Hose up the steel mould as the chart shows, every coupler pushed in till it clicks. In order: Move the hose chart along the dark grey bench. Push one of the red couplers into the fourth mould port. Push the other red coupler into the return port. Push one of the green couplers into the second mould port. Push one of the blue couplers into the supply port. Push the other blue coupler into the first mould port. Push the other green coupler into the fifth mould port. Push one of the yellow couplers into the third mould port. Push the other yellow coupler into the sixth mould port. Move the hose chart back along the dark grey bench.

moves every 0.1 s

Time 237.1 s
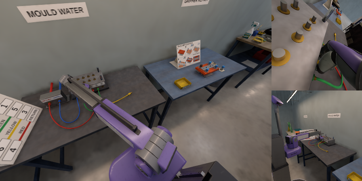C548 R384684410491600502594508534017t515531622i525562623m503563625r492529569l482528571e384630380

Rt500498500i500501500m500500499
Rt500496500i500503500m499502499r500500501
Rt500494500i500511501m500507499r500501503l501502500
Rt500492500i499510500m501512498
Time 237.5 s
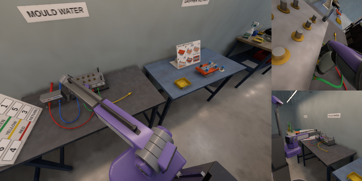C548 R384684409491600502594508534022t515528622i525564623m503565624r491529569l481528571e384630380

Rm503508499r500501503l501502499
Rt500497500i499502499m503503499r500501503l501502500
Rt501500500r500501503
Rt500501500r500501503
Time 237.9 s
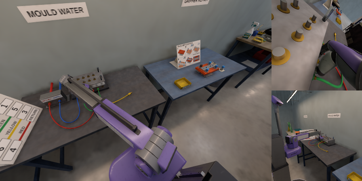C548 R384684409491600502594508534036t515522622i523573623m506574623r492531574l481531571e384630380

Rm500499500r500501503l501502500
hold
Rr499500502
R502496499
R504487495r500500502
R508477491
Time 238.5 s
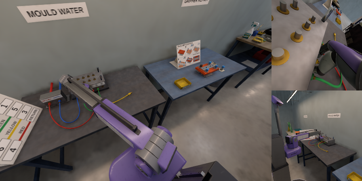C548 R384682409490600502594508534036t515522622i523573623m506573623r491531577l481532571e385628380

R519473492500504501500r500500501
R533476495500510501500
R549486500501517501500
R559495503501521500500
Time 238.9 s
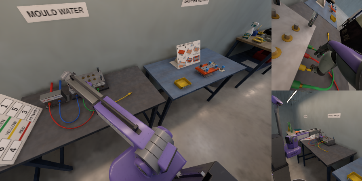C548 R394674407490599503596509525036t515522622i523573623m506573623r491531578l481532571e395621379

R565501505501523500500
R567504505502524501500
R565503505502523501500
R566502506502523501500
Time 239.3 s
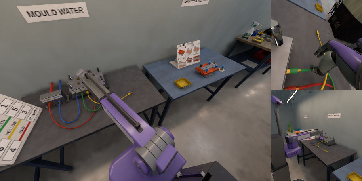C548 R423675409490599510599511489036t515522622i523573623m506573623r491531578l481532571e418621386

R566501506503523501500
R566500506503523501500
R568500507503523501500
R568501507503523501500
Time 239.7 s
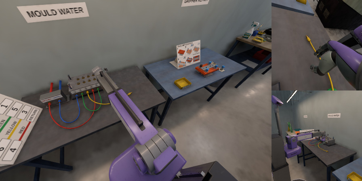C548 R450675412492598517589515458036t515522622i523573623m506573623r491531578l481532571e443621392

R567503506504523501500
R562505505504522501500
R555510504500520499500
R541515503496516498500
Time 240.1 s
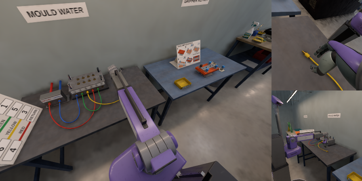C548 R476678415497597523571518432036t515522622i523573623m506573623r491531578l481532571e466623397

R523518503495511497500
R509518502496506497500
R502512501497502498500
hold
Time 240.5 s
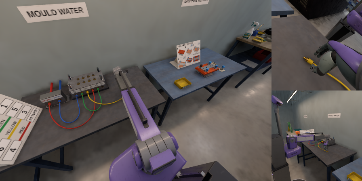C548 R482685416502599517564512424036t515522622i523573623m506573623r491531578l481532571e470630403

hold
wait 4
R500500499
hold
hold
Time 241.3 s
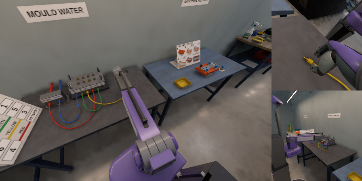C548 R482685416503599517564511424036t515522622i523573623m506573623r491531578l481532571e470631403

hold
R500513500497502498500
R500527499495503496500
R500530499494503495500
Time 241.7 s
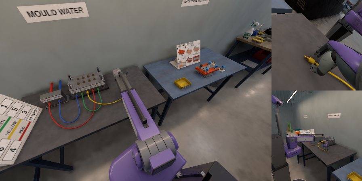C548 R482693416507599512562505422036t515522622i523573623m506573623r491531578l481532571e469636406

R501523499496501496500
R501512499498500498500
hold
R500501499
hold
Rt500502500m500500501
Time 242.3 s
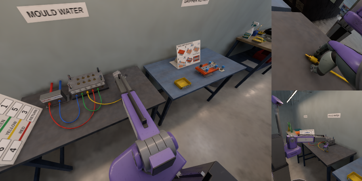C548 R482697415510599509562501422035t515522622i523573623m506571622r491531578l481532571e467643408

Rt500505500i500497500m500496501
R500501500t500508500i500493500m500493500
Rt500510500i500490500m500490500
Rt500511500i500490500m500488500
